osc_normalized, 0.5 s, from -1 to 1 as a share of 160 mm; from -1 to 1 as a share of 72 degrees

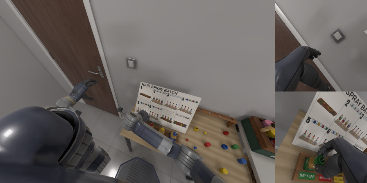R 377 124 109, 0 0 -100, 96 -26 0, 22, tips 15 28 124, 24 63 125, 7 66 125, -10 42 56, -22 42 51. L 365 454 292, 71 1 -71, -71 -1 -71, 96, tips 15 12 123, 21 -106 124, 4 -106 125, -13 -107 122, -28 -104 102. Base. Camera 105 33 732, 62 26 -74, 39 -92 0

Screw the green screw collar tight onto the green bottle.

[-0.001, -0.003, 0.000, 0.001, 0.001, -0.038, 0.86, 0.001, -0.007, 0.000, 0.000, 0.000, 0.000, 0.000, 0.000, 0.000, 0.000, 0.000, 0.000, 0.000, 0.000, 0.000, -0.001, -0.002, 0.001, 0.000, 0.000, 0.000, -1.00, 0.000, 0.000, 0.000, 0.000, 0.000, 0.000, 0.000, 0.000, 0.000, 0.000, 0.000, 0.000, 0.000, 0.000, 0.000, 0.000, 0.000, 0.000]
